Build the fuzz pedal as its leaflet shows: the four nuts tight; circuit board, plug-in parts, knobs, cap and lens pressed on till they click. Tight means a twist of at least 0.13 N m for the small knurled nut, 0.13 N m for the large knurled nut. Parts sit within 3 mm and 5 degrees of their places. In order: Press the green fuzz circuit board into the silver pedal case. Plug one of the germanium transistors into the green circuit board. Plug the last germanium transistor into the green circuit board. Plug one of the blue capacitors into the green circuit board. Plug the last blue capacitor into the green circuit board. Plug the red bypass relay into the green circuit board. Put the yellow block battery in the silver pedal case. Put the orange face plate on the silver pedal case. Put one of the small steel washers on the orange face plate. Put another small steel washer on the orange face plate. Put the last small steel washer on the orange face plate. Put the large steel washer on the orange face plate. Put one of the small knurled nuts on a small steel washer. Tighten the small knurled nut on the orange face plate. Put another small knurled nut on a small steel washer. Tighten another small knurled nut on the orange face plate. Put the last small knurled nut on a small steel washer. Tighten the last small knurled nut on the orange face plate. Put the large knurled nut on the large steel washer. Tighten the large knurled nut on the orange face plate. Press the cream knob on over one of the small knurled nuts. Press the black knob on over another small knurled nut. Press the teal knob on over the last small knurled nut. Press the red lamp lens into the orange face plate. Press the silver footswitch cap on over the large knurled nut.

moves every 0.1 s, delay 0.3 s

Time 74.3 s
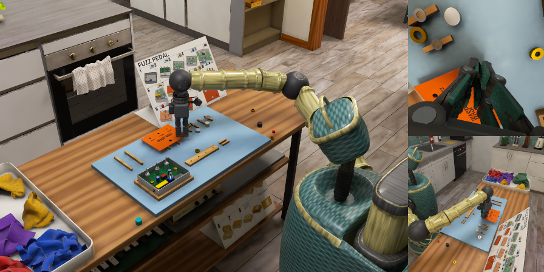C534 R478749629500600499510499400005e593713658

R504478443e490482486
R504491435e488486486
R505498434500500500500e485488486
R505500434e484488485
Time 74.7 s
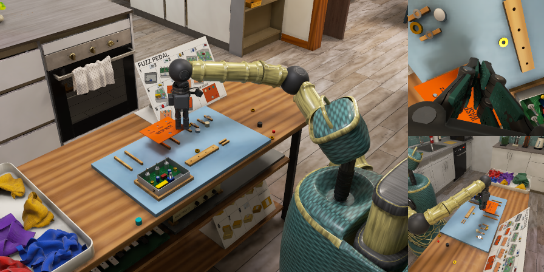C534 R479735613500600500510500400005e590705653

R505500436e483489484
R504501443e483491485
R503502451e484492486
R503503460e487494488
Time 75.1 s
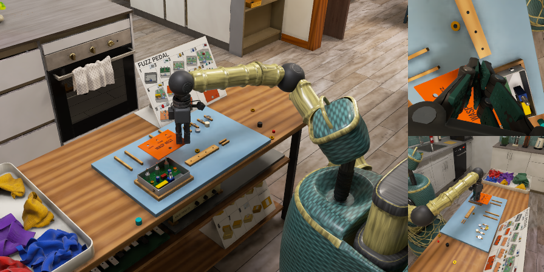C534 R482734585500600501510501400005e583699646

R502505469
R501508481
R500510491
R500507497
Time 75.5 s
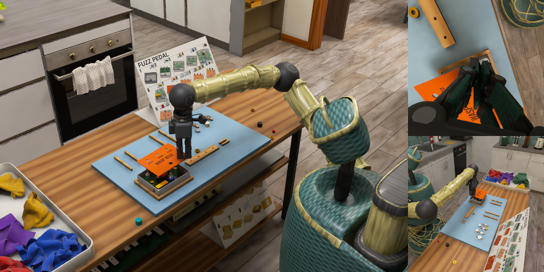C534 R483736567500600500510500400005e577696640

hold
hold
hold
R499501500
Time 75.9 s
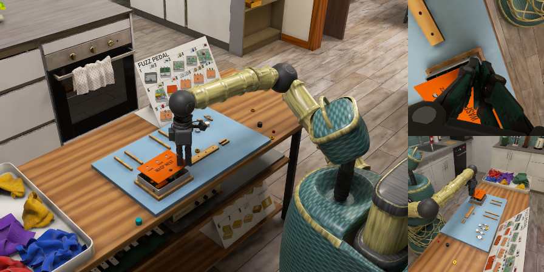C534 R483739565500600500510500400005e576696640

R499502500
R499504500
R500507500
R500508500
R500508500
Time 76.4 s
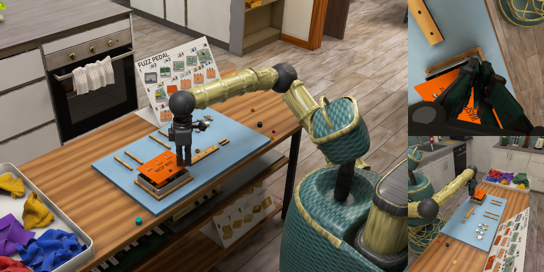C534 R483739565500600500510500400005e576697640

R500508500e499506503
R500509500e498507503
R500509500
R500508499
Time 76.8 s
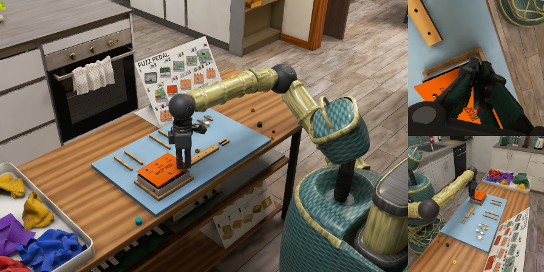C534 R483743565500600500510500400005e575699641

hold
hold
R500500500
hold
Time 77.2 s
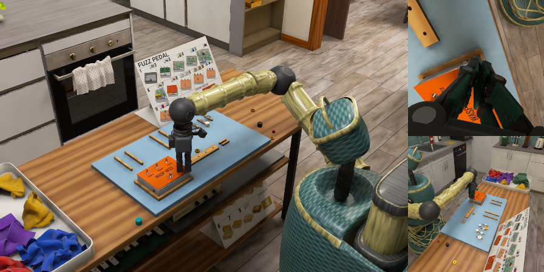C534 R483747564500600500510500400005e575700642

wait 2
R500500500500501500514
R500500500500501500510
R500500500500500500500
hold
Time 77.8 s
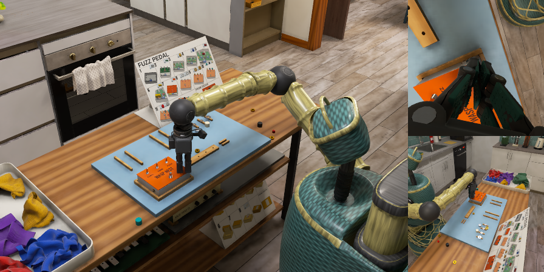C534 R483747565500600500509500400007e575700642

R500494501
R500482502500501500500
R500479512500511500512e509489499
R500486529500528500500e517489504
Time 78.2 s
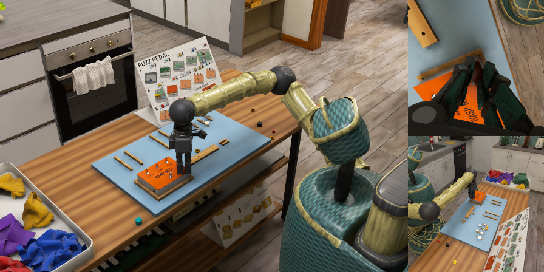C534 R483746565500600500509500400016e575700642

R499496542500542500500e523489507
R498500542500548500500e523488506
R498502538500550500500e521487503
R499503536500551500500e520486501
